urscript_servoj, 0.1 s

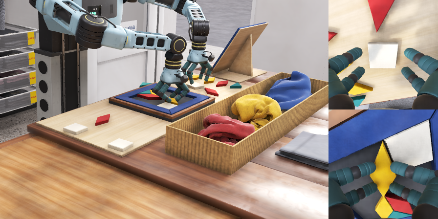R joints 72 12 -90 76 -106 82 -3, 480 -5 27, -1 -1 -100, -37 -93 1, 18, tips 19 -17 109, 19 17 109, -19 17 109, -19 -17 109. L joints 58 66 -76 114 -108 81 -57, 412 272 42, 0 0 -100, -27 -96 0, 63, tips 19 40 124, 19 -40 124, -19 -40 124, -19 40 125. Torso joints 674. Base. Camera 1428 -1368 594, -55 77 -34, 80 60 5
servoj([1.2530, 0.2114, -1.5769, 1.3323, -1.8567, 1.4375, -0.0449]) # right
rq_move(213) # right
set_thumb([0.019, -0.017, 0.109]) # right
set_index([0.019, 0.017, 0.109]) # right
set_middle([-0.019, 0.017, 0.109]) # right
set_ring([-0.019, -0.017, 0.109]) # right
servoj([1.0141, 1.1492, -1.3279, 1.9935, -1.8895, 1.4200, -1.0012]) # left
rq_move(111) # left
set_thumb([0.019, 0.040, 0.124]) # left
set_index([0.019, -0.040, 0.124]) # left
set_middle([-0.019, -0.040, 0.124]) # left
set_ring([-0.019, 0.040, 0.125]) # left
set_torso([0.674])
set_base([0.000, 0.000, 0.0000])

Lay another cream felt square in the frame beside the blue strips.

servoj([1.2531, 0.2111, -1.5770, 1.3311, -1.8569, 1.4373, -0.0455]) # right
rq_move(247) # right
set_thumb([0.019, -0.013, 0.106]) # right
set_index([0.019, 0.010, 0.104]) # right
set_middle([-0.019, 0.010, 0.104]) # right
set_ring([-0.019, -0.010, 0.104]) # right
servoj([0.9879, 1.1378, -1.3438, 1.9710, -1.9178, 1.3854, -1.0039]) # left
rq_move(122) # left
set_thumb([0.019, 0.036, 0.122]) # left
set_index([0.019, -0.035, 0.125]) # left
set_middle([-0.019, -0.036, 0.125]) # left
set_ring([-0.019, 0.035, 0.126]) # left
